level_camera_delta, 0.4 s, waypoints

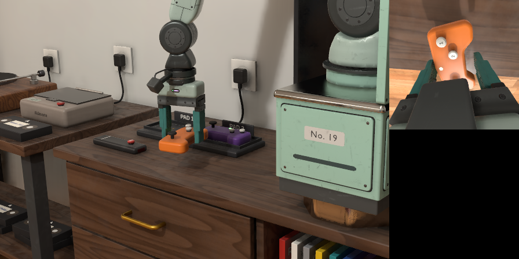R -41 408 1393, 0 100 0, 90 0 -43, 70. Camera 487, -1 27 96, 100 4 0

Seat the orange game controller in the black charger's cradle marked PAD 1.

R486476578500551500490
